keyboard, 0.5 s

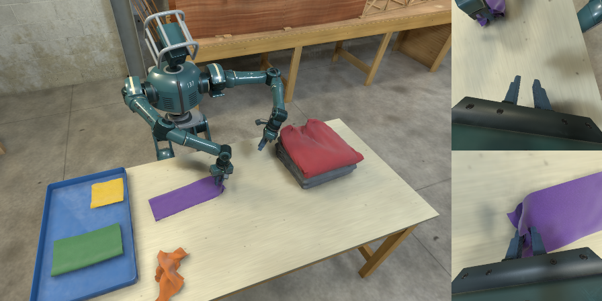R -35 1116 899, -16 98 -7, -90 -18 -39, 18. L 188 1011 1060, -40 91 -14, 14 21 97, 26. Base. Camera 1938, 0 70 71, 100 0 0

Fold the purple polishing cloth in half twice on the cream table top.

R> d2 r1 w1 z6
